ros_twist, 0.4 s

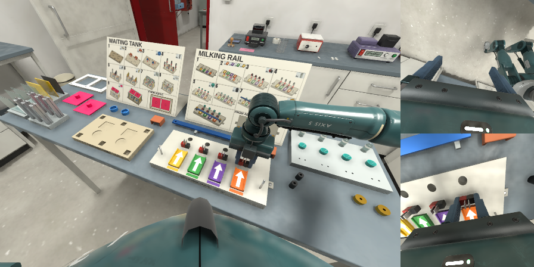R 399 -142 48, 0 1 -100, -37 -93 -1, 31. L 217 472 206, 0 0 -100, -19 -98 0, 110. Base. Head 0 45. Camera 110 0 471, 70 0 -71, 0 -100 0

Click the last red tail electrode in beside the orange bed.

right_twist: {linear: {x: 0.001, y: 0.001, z: -0.009}, angular: {x: 0.00, y: 0.00, z: 0.00}}
right_gripper: {position: 0.021}
left_twist: {linear: {x: 0.000, y: 0.000, z: 0.000}, angular: {x: 0.00, y: 0.00, z: 0.00}}
left_gripper: {position: 0.110}
cmd_vel: {linear: {x: 0.000, y: 0.000}, angular: {z: 0.000}}
head: {pan: 0.00, tilt: 0.00}
